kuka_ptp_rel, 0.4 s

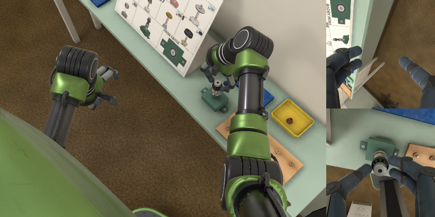R joints -20 23 68 36 -76 109, 580 23 999, 0 -2 -100, -6 -100 2, 26, tips 0 -23 145, 12 20 146, -12 21 146. L joints 12 -20 124 -8 -108 -17, 394 298 1046, 57 7 -82, -82 10 -56, 60, tips 0 39 146, 12 -38 146, -12 -38 146. Torso joints 845. Base. Camera 71 -118 1867, 36 26 -89, 48 -88 -6

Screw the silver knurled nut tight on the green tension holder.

R: PTP_REL {A1 -0.85, A2 10.65, A3 -17.60, A4 -5.04, A5 -21.16, A6 -38.63}
R: GRIP(16.4)
R: SET_thumb({thumb_x 0.0, thumb_y 5.7, thumb_z 0.4})
R: SET_index({index_x 0.0, index_y -4.0, index_z 0.3})
R: SET_middle({middle_x 0.0, middle_y -6.5, middle_z 0.0})
L: GRIP(60.2)
